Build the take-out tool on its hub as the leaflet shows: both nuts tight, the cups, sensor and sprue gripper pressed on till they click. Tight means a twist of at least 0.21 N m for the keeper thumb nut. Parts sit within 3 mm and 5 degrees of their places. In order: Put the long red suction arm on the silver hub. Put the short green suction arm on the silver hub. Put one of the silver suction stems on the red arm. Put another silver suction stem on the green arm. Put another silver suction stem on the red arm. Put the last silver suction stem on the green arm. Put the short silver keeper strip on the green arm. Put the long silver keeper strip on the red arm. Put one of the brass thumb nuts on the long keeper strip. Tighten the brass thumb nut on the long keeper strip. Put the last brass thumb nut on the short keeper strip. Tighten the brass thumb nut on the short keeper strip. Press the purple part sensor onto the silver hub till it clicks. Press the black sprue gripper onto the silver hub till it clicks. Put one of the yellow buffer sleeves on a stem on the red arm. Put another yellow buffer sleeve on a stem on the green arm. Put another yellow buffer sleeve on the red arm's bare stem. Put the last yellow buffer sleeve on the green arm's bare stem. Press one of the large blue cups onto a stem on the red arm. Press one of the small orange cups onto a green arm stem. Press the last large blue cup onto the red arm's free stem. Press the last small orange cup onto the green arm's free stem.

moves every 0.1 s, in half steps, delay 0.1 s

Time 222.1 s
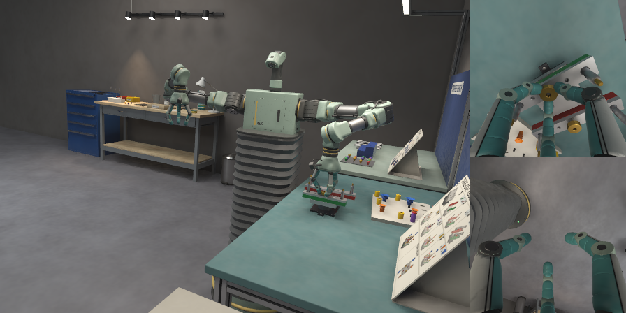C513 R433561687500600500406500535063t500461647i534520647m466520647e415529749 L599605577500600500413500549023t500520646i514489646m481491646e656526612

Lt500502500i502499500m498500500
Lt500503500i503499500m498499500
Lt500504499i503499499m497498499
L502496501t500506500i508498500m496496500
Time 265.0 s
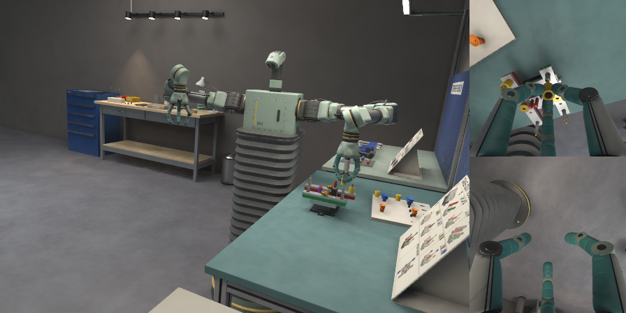C513 R433561687500600500406500535063t500461647i534520647m466520647e415530749 L614589570501600500467500406014t500516645i512493645m486492645e664526618

Lt500488494i484507491m517510489
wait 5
L504498502
hold
hold
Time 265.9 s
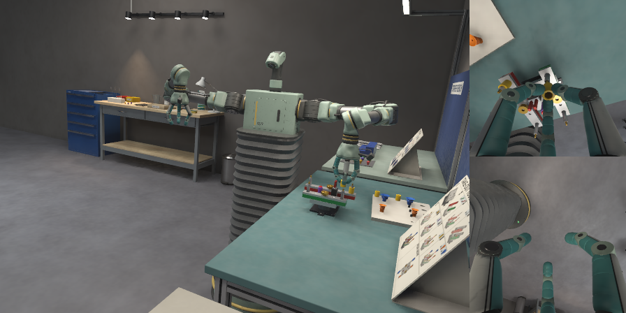C513 R433561687500600500406500535063t500461647i534520647m466520647e415530749 L613590570500600500467500406014t500516645i512493644m486492645e664527618

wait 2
L503500503
L505502502499500502500
L507506503i484506491m518510489
L505510502498500504500
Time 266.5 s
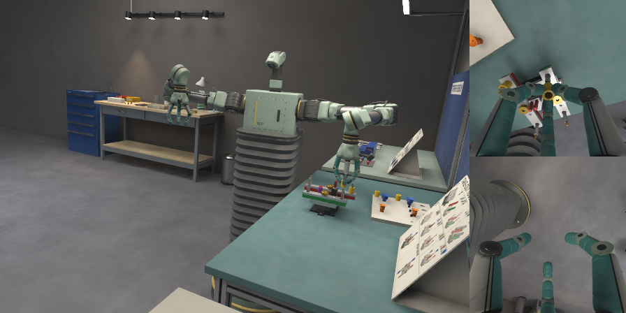C513 R433561687500600500406500535063t500461647i534520647m466520647e415530749 L614590570500600500467500406014t500516645i512493644m486492645e665527619

L505512502497500503500
L504514502497500503500
L504514502
L501514503
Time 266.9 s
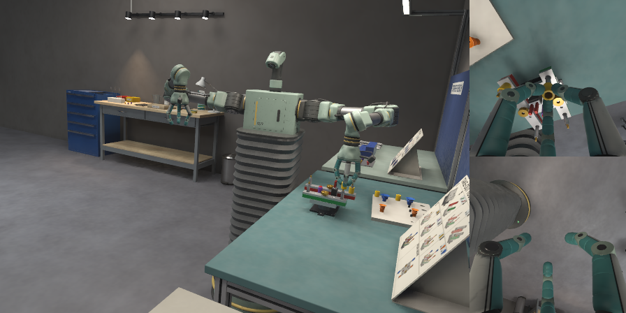C513 R433561687500600500406500535063t500461647i534520647m466520647e415530749 L615592570499600499466498406014t500515645i512493644m486492645e666528619

L501512503499500502500
L499512502
L501514503
L501514503
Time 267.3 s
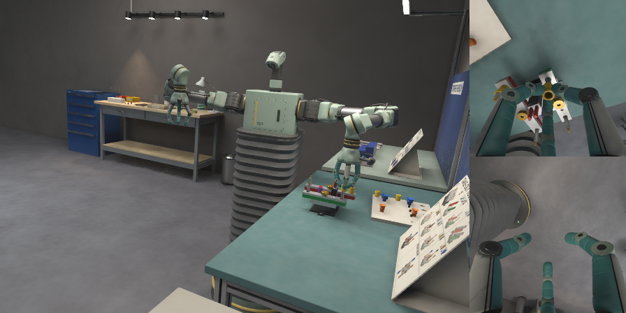C513 R433561687500600500406500535063t500461647i534520647m466520647e415530749 L615595570498600498467498406014t500515645i512493644m486492645e666529620

L502514501
L502514501
L502514501
L501514503
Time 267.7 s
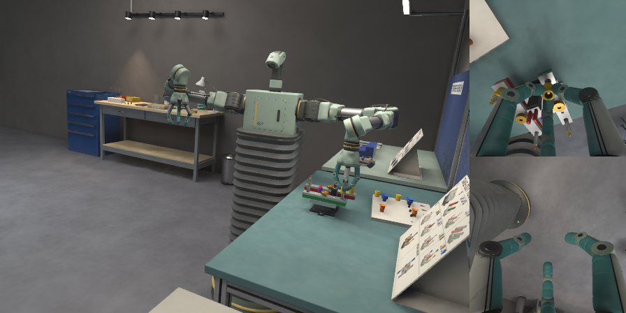C513 R433561687500600500406500535063t500461647i534520647m466520647e415530749 L615597570498600498467498406014t500515645i512493644m486492645e666530620

L501514503
L501514503
L501514503
L502514501
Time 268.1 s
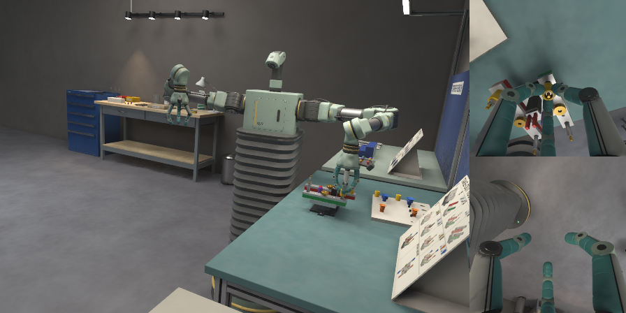C513 R433561687500600500406500535063t500461647i534520647m466520647e415530749 L615600570498600498466498406014t500515645i511493644m486492645e666531619

L502514501
L502514501
L501510503
hold
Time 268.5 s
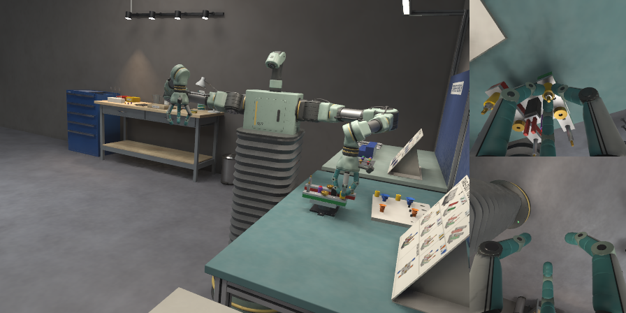C513 R433561687500600500406500535063t500461647i534520647m466520647e415530749 L614602570498600498467498406014t500515645i511493644m486492645e666532619

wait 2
Lt500494497i492503496m510505495
Lt500499500i499500500m501500500
L502498501t500502500i501499500m499499500
L502494501t500503500i502499500m498499500
